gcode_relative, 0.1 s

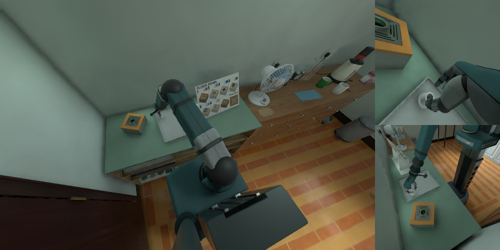R 702 143 886, 0 0 -100, 98 19 0, 22, tips 16 20 124, 16 71 125, 6 44 73. Base. Camera 4 147 1728, 50 -19 -85, -36 -93 0

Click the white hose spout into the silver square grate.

G91 G1 X-0.3 Y-1.5 Z-3.6 A0.0 B0.0 C0.0 S27.8
